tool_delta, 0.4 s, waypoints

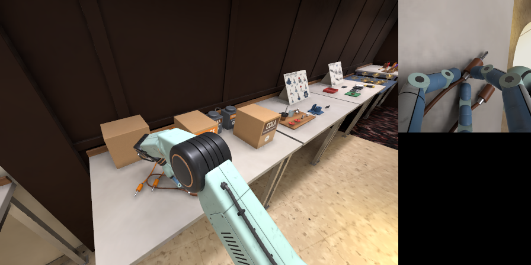R -38 546 434, 69 72 -10, 24 -35 -91, 18, tips 0 -15 145, 16 9 147, -15 10 146. Base. Camera 564, 0 55 83, 100 0 0

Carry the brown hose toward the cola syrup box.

R496498507499500500493t500504501i500501500m504496500 B500500500
